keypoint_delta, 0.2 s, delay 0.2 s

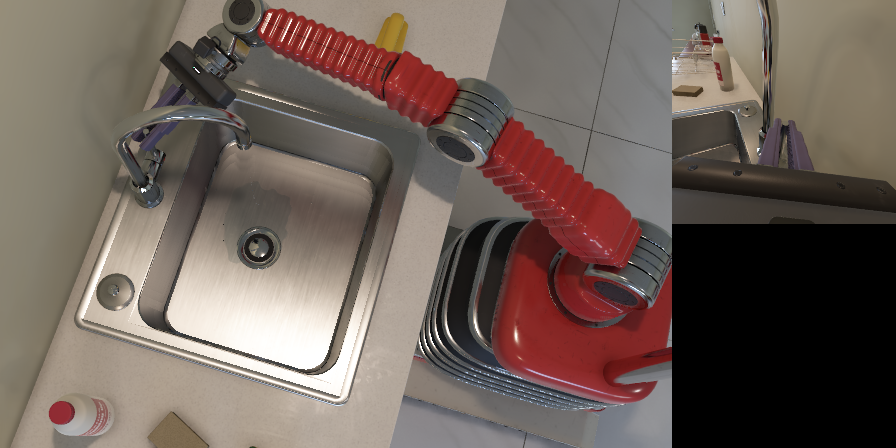R -267 1251 491, -67 36 -65, -69 4 73, 11. Camera 2299, 5 96 27, 100 -5 0

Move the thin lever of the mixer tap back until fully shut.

R497500501494500508508499493
